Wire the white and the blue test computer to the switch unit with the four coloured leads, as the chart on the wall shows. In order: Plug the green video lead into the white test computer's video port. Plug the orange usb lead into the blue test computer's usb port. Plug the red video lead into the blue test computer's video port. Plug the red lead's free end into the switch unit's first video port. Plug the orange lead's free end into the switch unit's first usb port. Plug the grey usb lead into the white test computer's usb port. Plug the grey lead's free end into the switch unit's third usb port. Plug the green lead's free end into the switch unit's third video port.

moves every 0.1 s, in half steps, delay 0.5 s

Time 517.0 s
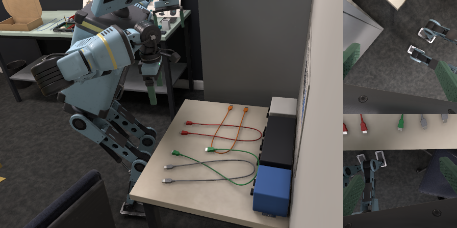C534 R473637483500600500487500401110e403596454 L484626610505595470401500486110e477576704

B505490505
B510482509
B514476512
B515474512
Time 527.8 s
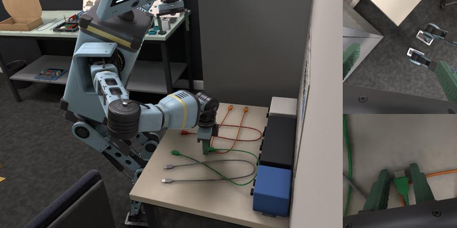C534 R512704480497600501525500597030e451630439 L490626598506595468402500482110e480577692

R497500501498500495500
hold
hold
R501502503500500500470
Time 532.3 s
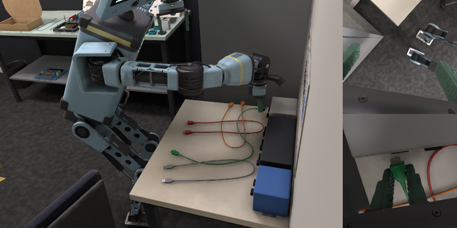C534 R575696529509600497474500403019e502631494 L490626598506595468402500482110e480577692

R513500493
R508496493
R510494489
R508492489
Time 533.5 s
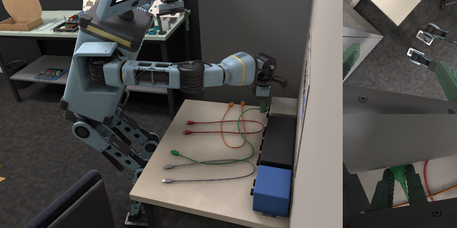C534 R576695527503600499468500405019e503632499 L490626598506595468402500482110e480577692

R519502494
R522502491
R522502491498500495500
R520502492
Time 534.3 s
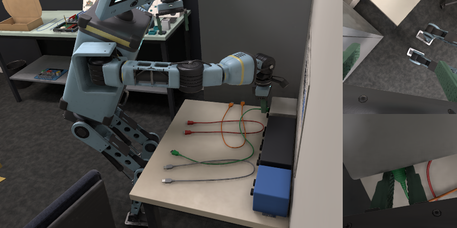C534 R578695527507600497462500408019e503632501 L489626598506595468402501482110e480577692

hold
hold
R509502496499500497514
R509502496499500497506
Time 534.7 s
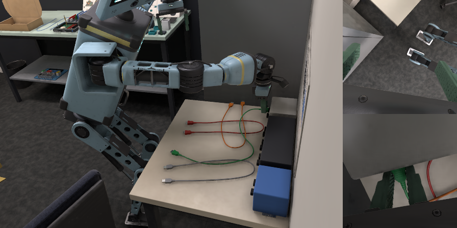C534 R578695527508600496462500408019e503632499 L489626598506595468402500482110e480577692

R503502499
hold
R498496499
R499484502
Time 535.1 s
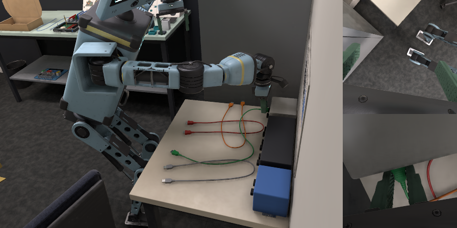C534 R578695527508600496462500408021e503632499 L489626598506595468402500482110e480577692

R497470505500496500500e497476492
R486456513501482498500
R476450521501464498500
R473462531500446500500
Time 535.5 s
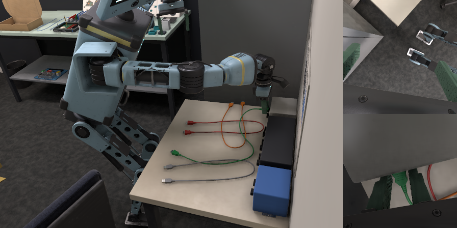C534 R579696526509599496462500408025e503632499 L490626598506595468402500482110e480577692

R473478538500434500500
R475488543500430500500
R476492542500432500500e497494494
R478496543501432498500e499496497
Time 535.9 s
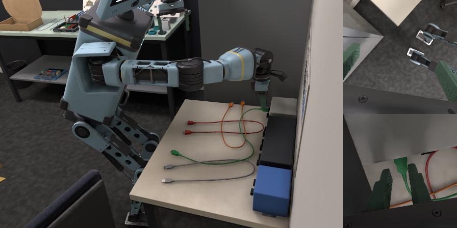C534 R577688528511599497471500404025e503628496 L490626598506595468402500482110e480577692

R480500539501430498500
R478508538500430500500
R478514538502430501500
R479520536502430501500e503510511
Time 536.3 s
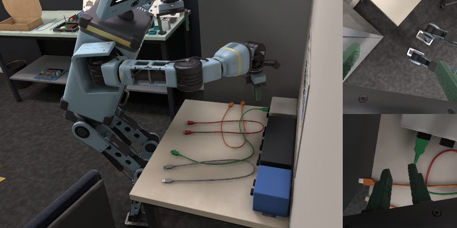C534 R571684536511599502519500402025e502626492 L490626598506595468402500482110e480577692

R480526535501432498500
R483528532501440498500
R487528525502450501500
R489524517502462501500
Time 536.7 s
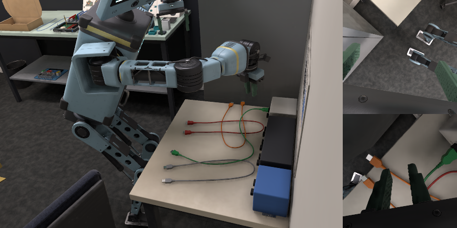C534 R566684545509599508566500425025e502626492 L490626598506595468402500482110e480577692

R490520511500474500500
R495508506501488498500
hold
R501500498500500500500
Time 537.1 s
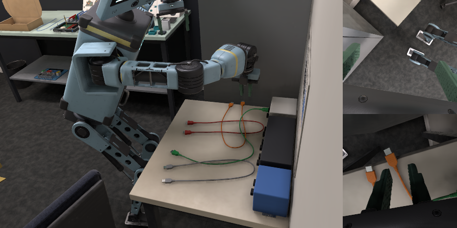C534 R563690552505599512593500463025e502629494 L490626598506595468402500482110e480577692

hold
hold
R495524502500502500504
R492546503500504500500
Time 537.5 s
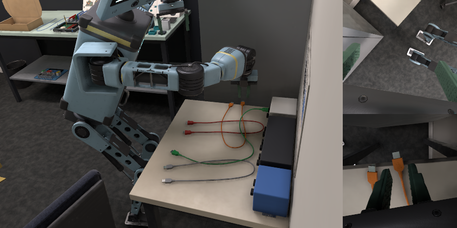C534 R561693555503599514598500479025e502632495 L490626598506595468402500482110e480577692

R493548501e499518502
R497536501
R497524501
R498516499
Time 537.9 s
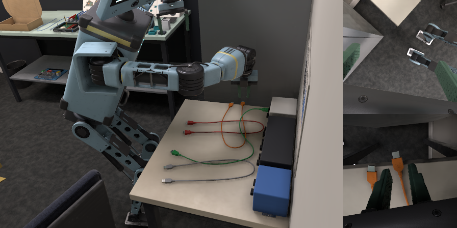C534 R561693554503599514598500479025e502632495 L490626598506595468402500482110e480577692

R500508500
hold
hold
R501506498500500500471
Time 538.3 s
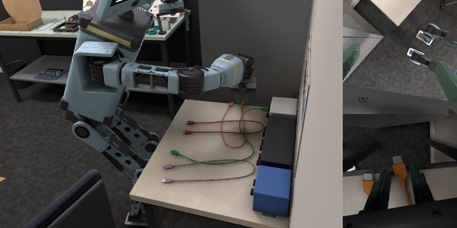C534 R560703555503599514597500477029e502636496 L490626598506595468402500482110e480577692

hold
R504506497
hold
hold
R501504498
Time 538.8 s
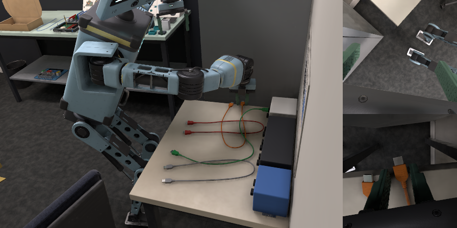C534 R559703555503599514597500477029e502637496 L490626598506595468402500482110e480577692

R500490496
R493474487
R475454466500504500500
R455444443500510500500
R448452426499520502500e466466410
